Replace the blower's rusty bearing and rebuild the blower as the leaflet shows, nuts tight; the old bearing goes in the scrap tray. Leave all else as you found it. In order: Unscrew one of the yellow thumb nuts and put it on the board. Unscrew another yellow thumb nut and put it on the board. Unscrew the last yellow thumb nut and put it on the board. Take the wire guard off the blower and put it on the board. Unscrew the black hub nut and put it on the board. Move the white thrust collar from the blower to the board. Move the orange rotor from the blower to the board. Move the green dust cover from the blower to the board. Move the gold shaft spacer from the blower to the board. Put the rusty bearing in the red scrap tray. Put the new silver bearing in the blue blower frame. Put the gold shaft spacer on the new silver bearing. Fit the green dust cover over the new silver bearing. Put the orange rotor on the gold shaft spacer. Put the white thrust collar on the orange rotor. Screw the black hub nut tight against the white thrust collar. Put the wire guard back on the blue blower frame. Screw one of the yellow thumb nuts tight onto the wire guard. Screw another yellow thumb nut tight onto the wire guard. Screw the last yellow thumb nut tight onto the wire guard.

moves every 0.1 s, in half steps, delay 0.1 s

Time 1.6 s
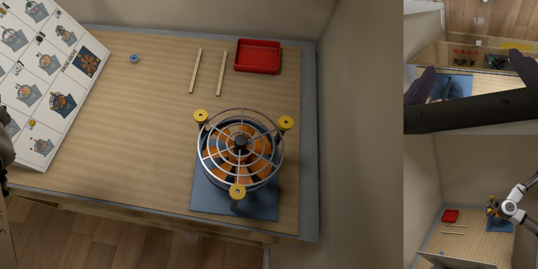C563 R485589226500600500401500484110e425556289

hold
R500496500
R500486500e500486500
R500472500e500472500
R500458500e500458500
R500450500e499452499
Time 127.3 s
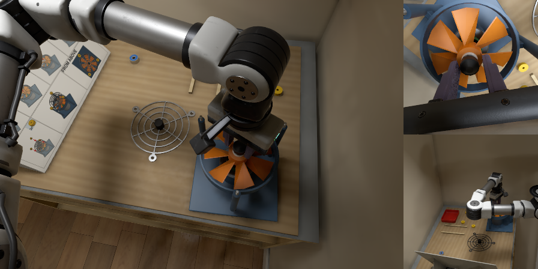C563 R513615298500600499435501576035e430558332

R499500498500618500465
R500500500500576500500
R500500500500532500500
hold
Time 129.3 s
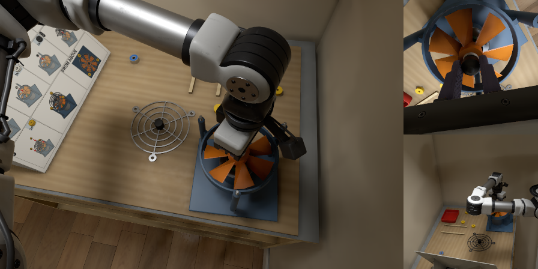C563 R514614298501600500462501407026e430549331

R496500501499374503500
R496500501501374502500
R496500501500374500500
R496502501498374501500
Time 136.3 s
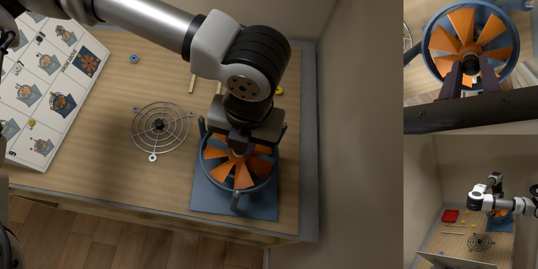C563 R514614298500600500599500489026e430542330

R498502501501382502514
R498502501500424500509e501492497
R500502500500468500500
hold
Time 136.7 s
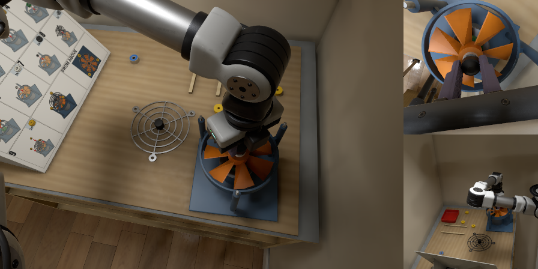C563 R514614298500600500585500553027e430539329

R500502500
hold
R500500500500508500500
R500500500500548500500
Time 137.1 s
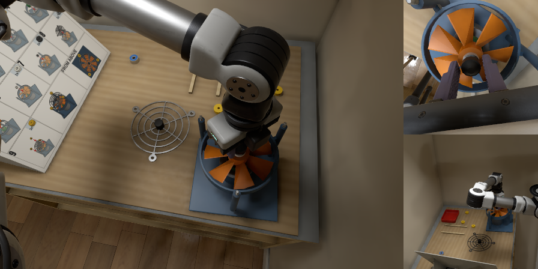C563 R513615298500600500585500553035e430539329

R500500500500594500500
R500500500500620500500
R500500500500624500500
R500500500500624500500
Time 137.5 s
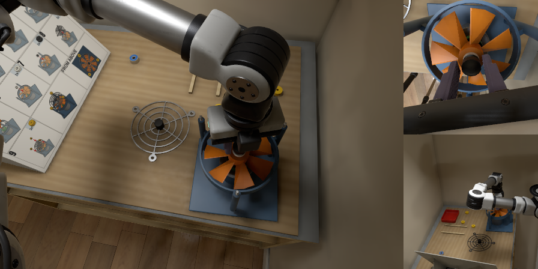C563 R513615298500600500600500492035e430543330

R500500500500624500500
R500500500500624500500e496526506
R498500501500624500500
R498500501500624500500
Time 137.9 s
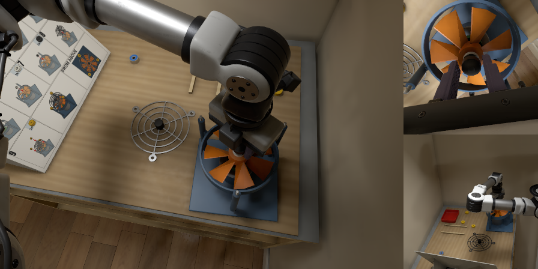C563 R513614298500600500559500419035e429548331

R500500500500624500500
R502500499500624500500
R502500499500624500500
R500500500500624500500
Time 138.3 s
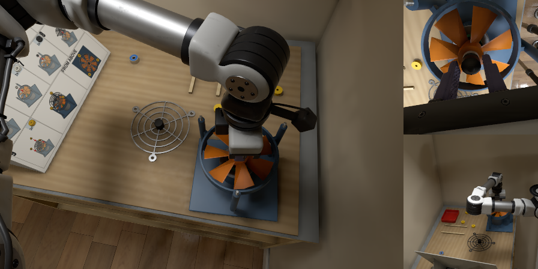C563 R513614298500600500476500403035e430551331

R500500500500624500500e497520503
R500500500500624500500
R500500500500624500500
R500500500500624500500
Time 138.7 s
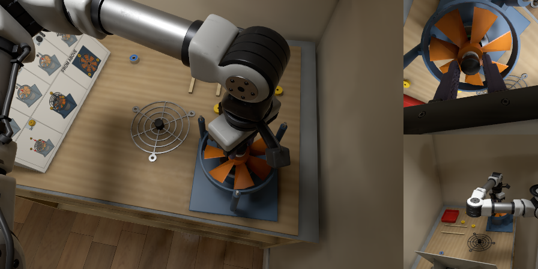C563 R513614298501600500410501456035e429554332

R500500500500624500500
R500500500500624500500
R500500500500624500500e503518501
R500500500500624500500
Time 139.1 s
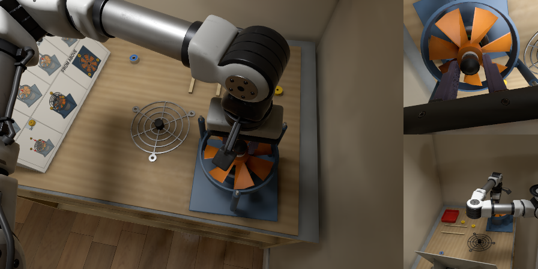C563 R513614298501600500408501540035e429557332

R500500500500624500500
R500500500500624500500
R500500500500616500465
R500500500500576500500
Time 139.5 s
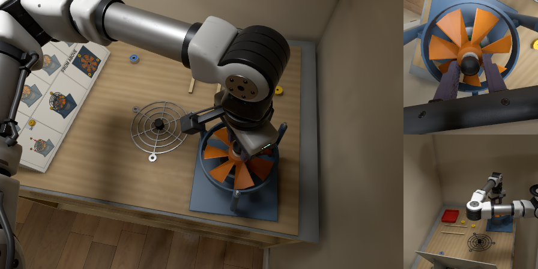C563 R514614298500600499471501596035e430559332

R500500500500532500500
hold
hold
hold
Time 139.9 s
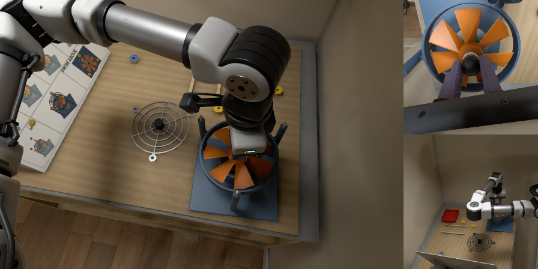C563 R514614298500600499494501600026e430559332

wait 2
R501500502500450500500
R501500502500402500500e502498499
R501500502500376500500
R501500502501376502500
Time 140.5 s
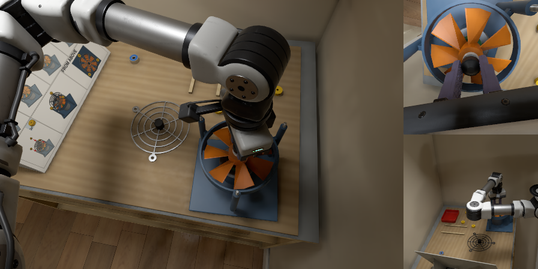C563 R514614298500600499445501583026e430559332

R501500502501374502500
R501500502501374502500
R499500503501374502500
R499502503501374502500
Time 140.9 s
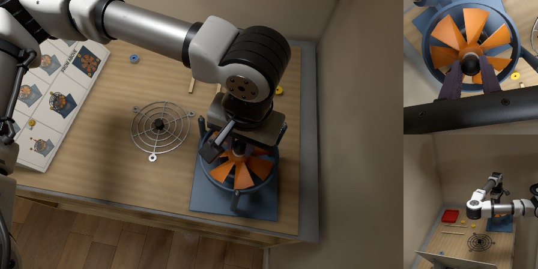C563 R514614298501600499403501523026e430556332

R499502503501372502500
R499502503501372502500
R499502503501374502500
R497502503501374502500
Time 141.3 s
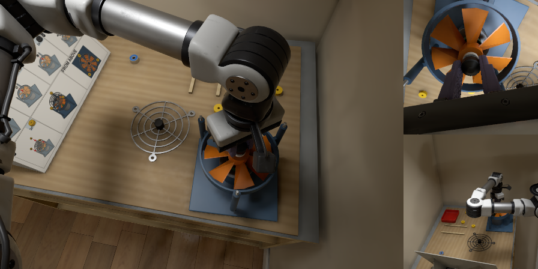C563 R514614298501600500420501440026e430553332

R497502503501374502500e499490498
R496502501499374503500
R496502501499374503500
R496502501499374503500
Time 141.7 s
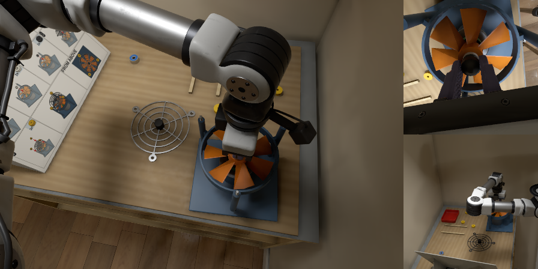C563 R514614298501600500494500400026e430550331

R496502501498372501500
R496502501498372501500
R496502501498374501500
R498502501498374501500e501482496
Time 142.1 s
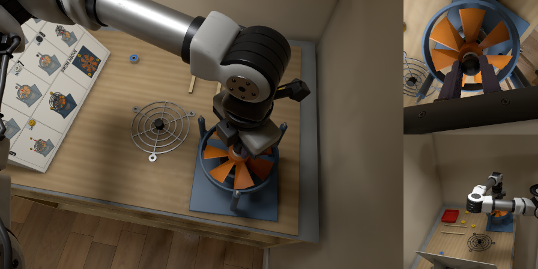C563 R514614298500600500573500431026e430545330

R498502501498374501500
R496502501500374500500
R496502501500374500500e500478494
R498504501500382500514
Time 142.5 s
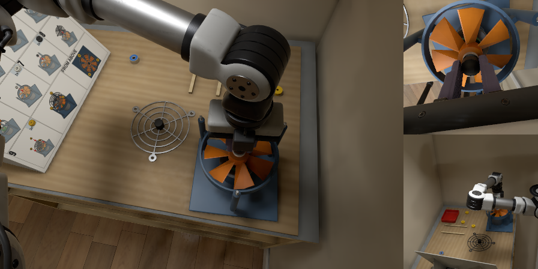C563 R514614298500600500598500522026e430541329

R498504501500422500509
hold
hold
hold
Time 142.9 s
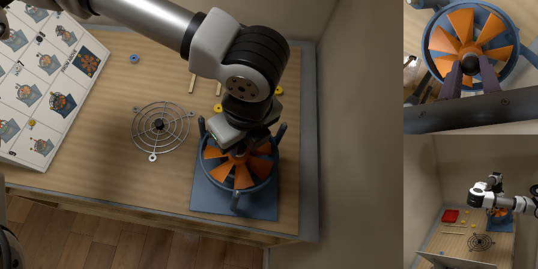C563 R513614298500600500584500554032e430539329

hold
R500498500500508500500
R500498500500548500500
R500500500500592500500
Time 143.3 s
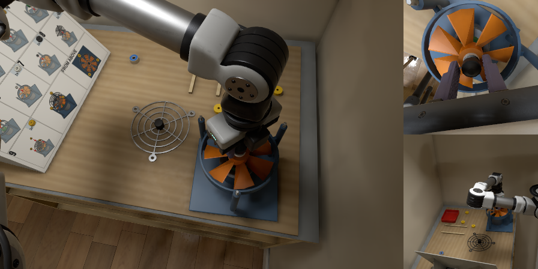C563 R513614298500600500587500549035e430539329

R500500500500618500500
R500500500500624500500
R500500500500626500500e500530506
R500500500500626500500
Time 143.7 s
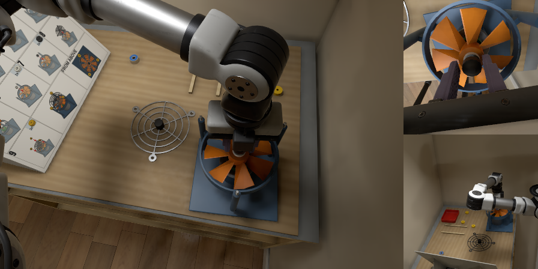C563 R513614298500600500596500471035e429544330

R500500500500624500500
R500500500500624500500
R500500500500626500500
R500500500500626500500
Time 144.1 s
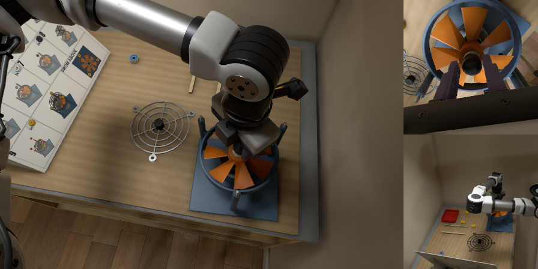C563 R513614298500600500539500408035e429548331

R500500500500624500500
R502500499500624500500
R500500500500624500500e503526503
R500502500500626500500
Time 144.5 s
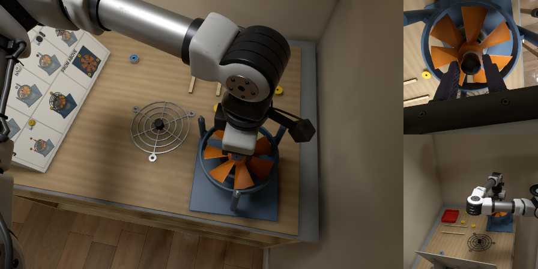C563 R513614298500600500455500411035e430552331

R500502500500626500500
R500500500500624500500
R502500499500624500500
R500500500500626500500
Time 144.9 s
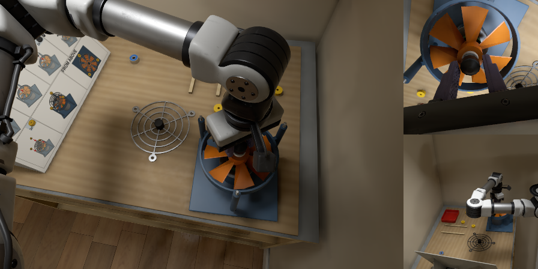C563 R514615298500600500401500488035e430555332

R500500500500626500500
R500500500500624500500e498516501
R500500500500624500500
R500500500500624500500
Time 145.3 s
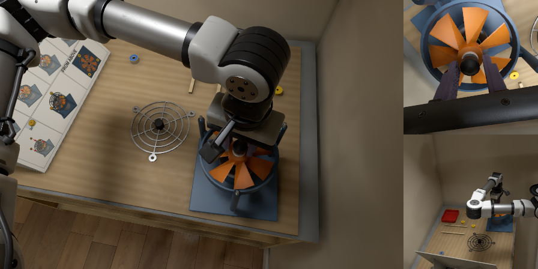C563 R514615298500600500428501569035e430558332

R501498502500626500500
R500500500500618500465
R500500500500576500500
R500500500500530500500
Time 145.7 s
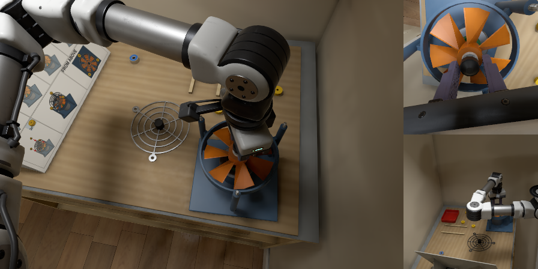C563 R514614298500600499491501600035e430560332

hold
hold
hold
hold
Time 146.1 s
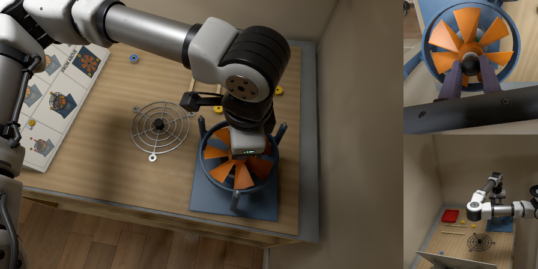C563 R514614298500600499497501600026e430560332

hold
R501500502501452502500
R499500503501404502500
R499500503500378500500
R499500503501376502500
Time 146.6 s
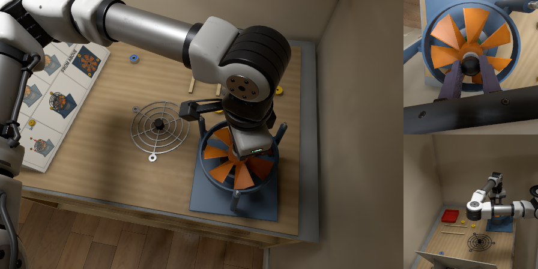C563 R514614298500600499448501585026e430558332

R499500503501376502500
R499500503500374500500e499490498
R499500503501374502500
R499502503501374502500
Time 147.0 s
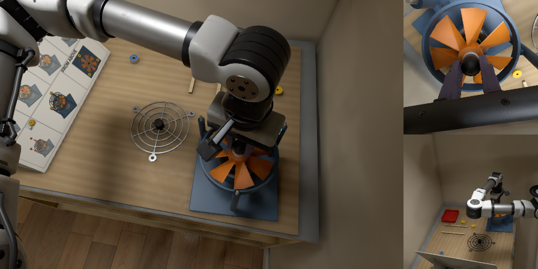C563 R514614298501600499404501526026e430555332

R499502503501376502500
R499502503501376502500
R497502503501374502500
R497502503501374502500
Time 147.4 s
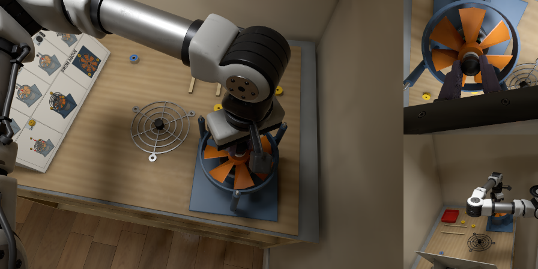C563 R514614298501600500417501445026e429551331

R497502503501374502500e499484498
R497502503501374502500
R497502503499374503500
R497502503498376501500
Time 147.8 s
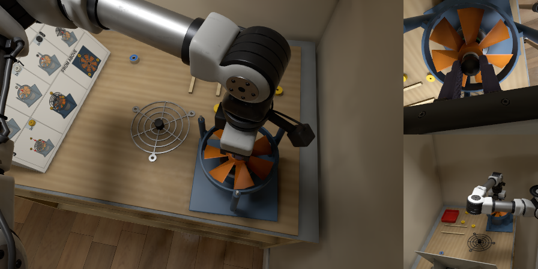C563 R514614298500600500488501401026e430547331

R497502503500376500500
R499502503501374502500
R499502503501374502500
R499502503500374500500
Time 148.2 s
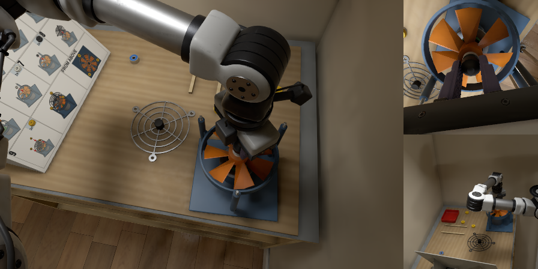C563 R514614298500600500568500426026e430542329

R497502503500374500500
R497502503500382500500
R498500501500424500500e501488496
R499498503501468502500
